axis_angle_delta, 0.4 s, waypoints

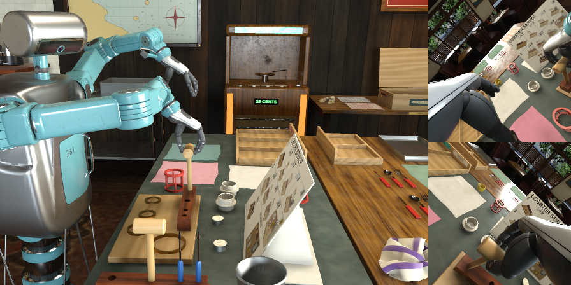R 467 122 204, -4 2 -100, 100 1 -4, 28, tips 16 24 124, 21 67 125, 4 67 125. L 411 349 353, 0 0 -100, -99 15 0, 96, tips 15 12 123, 21 -106 124, 4 -106 125. Base. Camera 567 -1133 601, -1 96 -28, 100 2 1

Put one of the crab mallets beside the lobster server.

right position: 0.0 0.0 -0.7; gripper: 1.3; thumb: 0.2 2.5 -0.8; index: -0.1 -1.5 -0.5; middle: 0.0 -1.0 -0.4
left position: 0.0 0.0 0.0
base: 0.0 0.0 0.0
